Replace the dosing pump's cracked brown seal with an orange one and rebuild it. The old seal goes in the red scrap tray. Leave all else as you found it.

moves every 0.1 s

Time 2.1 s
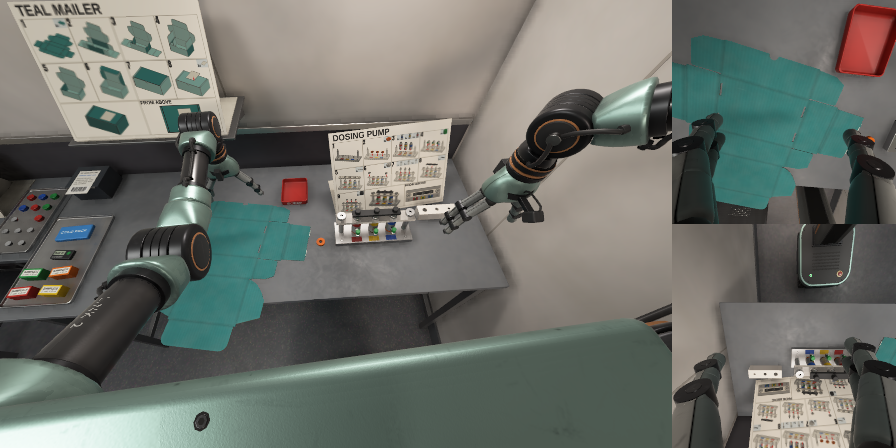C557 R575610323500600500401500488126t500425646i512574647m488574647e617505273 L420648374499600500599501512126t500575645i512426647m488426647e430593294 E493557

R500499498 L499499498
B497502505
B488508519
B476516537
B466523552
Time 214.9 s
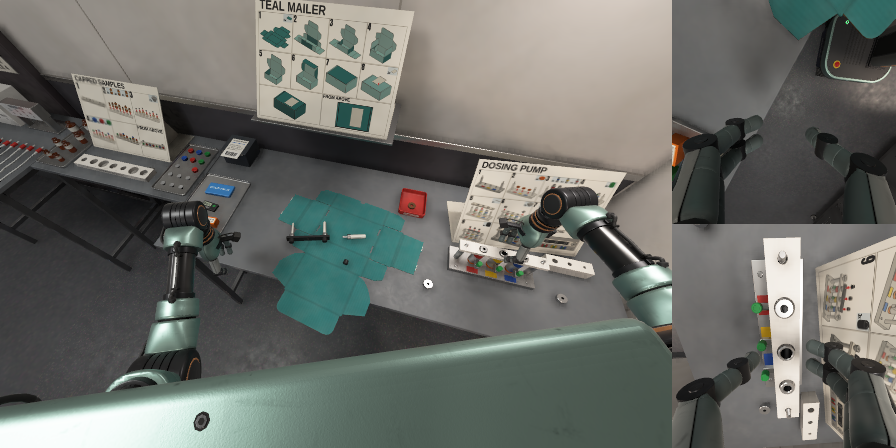C557 R624665335502600504524496597050t500465645i512532647m488532647e624590254 L415671326499600501518502402046t500532646i512469647m488469646e425625248 E493557

R449494485499492501500 L500495472499502499500
R444501485498491501500 L500495473499502499500
R444503486499491501500 L501494473500502500500
R444503485499491500500 L502494473500502500500
R444503485499491500500 L501494474
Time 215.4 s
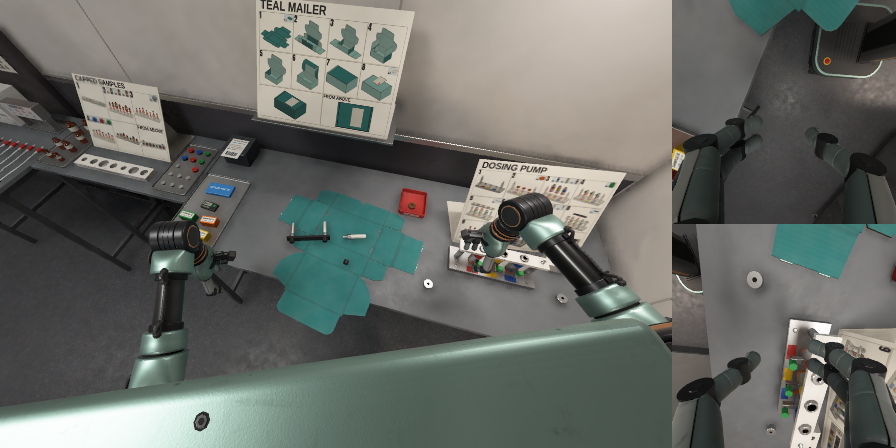C557 R595665327501600502508498600050t500465645i512533647m488533647e615602249 L416668312500600501515501401047t500532646i512469647m488469646e422627234 E493557

R442502486499491501500 L501495476499501500500
R441501486499491501500 L500496480
R448500487499492500500 L499496486500501500500
R456501489499493500500 L499497489
R467501491499494500500 L500497490500501499500
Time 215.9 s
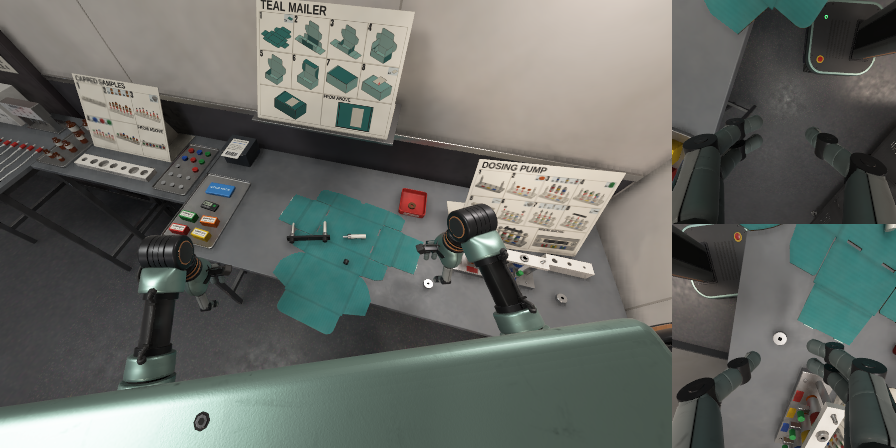C557 R566666321500600501492499600050t500465645i512533647m488533647e586623244 L416666303499600501513501401047t500532646i512469647m488469646e420626225 E493557

R477500493499496500500 L501497491
R486499495500498500500 L501498493
R494499498500499500500
R499499499
hold
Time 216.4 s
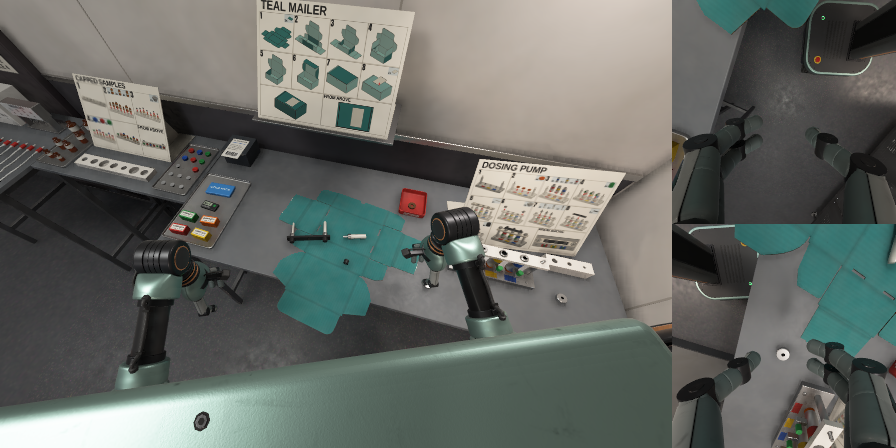C557 R559666319500600500488500599050t500465645i512533647m488533647e576626243 L416666300500600501512501401047t500532646i512469647m488469646e418626223 E493557

hold
hold
hold
R501500499
hold
R501500499
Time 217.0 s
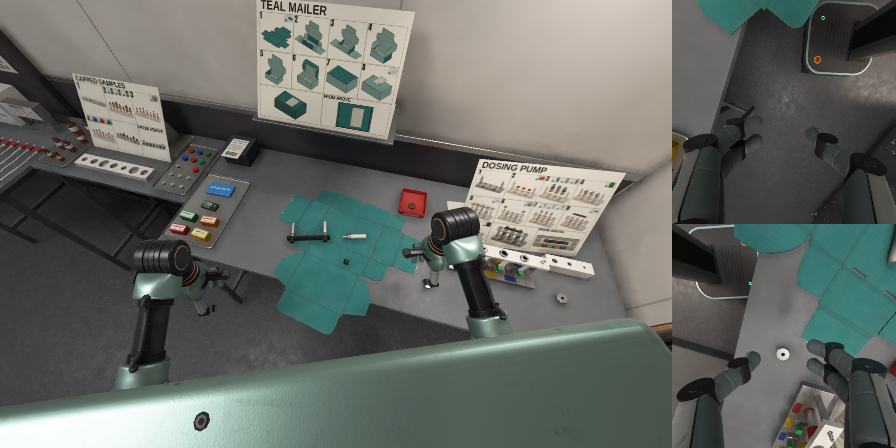C557 R559666319500600500488500599050t500465645i512533647m488533647e576626243 L416666300500600501512501401047t500532646i512469647m488469646e418626223 E493557

L500499499
hold
hold
B499495497
B496486491
B493476485
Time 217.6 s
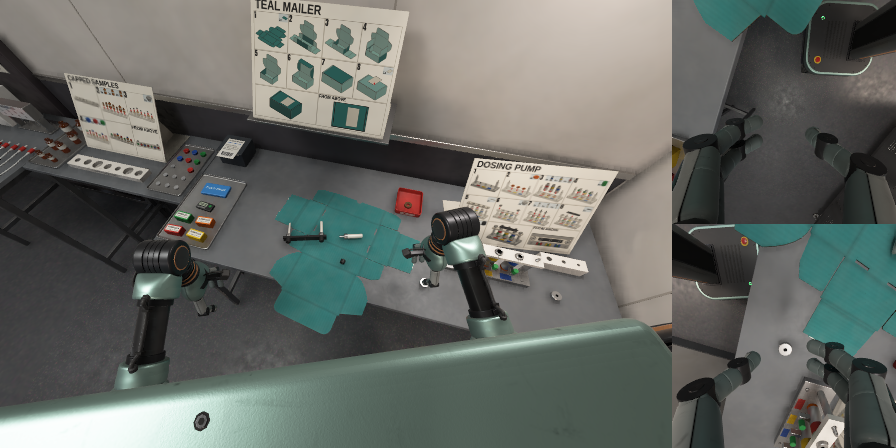C557 R560666319501600500488500599050t500465645i512533647m488533647e578626243 L417666300501600501512501401047t500532646i512469647m488469646e420625223 E493557

L506497499500500501500 B490466479
B487457474
B485451469
B483445466
B482441463
